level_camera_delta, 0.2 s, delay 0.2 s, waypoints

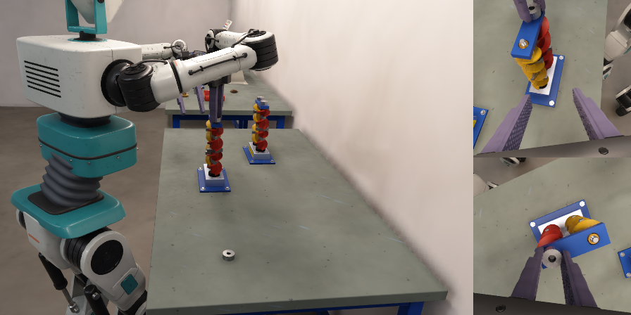R -54 373 1311, 0 100 0, 39 0 92, 28. L -148 395 1464, 26 81 -53, -89 0 -45, 67. Base. Camera 629, 2 37 93, 100 -5 0

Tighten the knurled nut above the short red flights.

R501500500500598500489 L501500500 B500500500
